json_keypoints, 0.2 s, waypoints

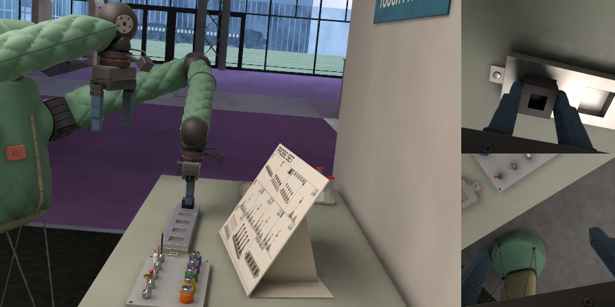R 648 -348 1181, 0 0 -100, 0 -100 0, 110. L 625 168 890, 0 0 -100, 31 -95 0, 35. Base. Camera 1301 -1466 1375, -32 93 -19, 94 34 8
{"right": {"points": [648.4, -348.5, 1300.6, 648.5, -283.3, 1180.7, 648.5, -413.3, 1180.5]}, "left": {"points": [625.0, 167.5, 1009.6, 633.4, 141.7, 889.6, 616.1, 193.7, 889.7]}, "base": [0.0, 0.0, 0.000]}

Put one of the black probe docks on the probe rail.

{"right": {"points": [648.4, -348.3, 1300.5, 648.5, -283.4, 1180.5, 648.5, -413.4, 1180.5]}, "left": {"points": [624.4, 167.3, 1000.3, 631.3, 146.2, 880.3, 617.2, 188.8, 880.4]}}
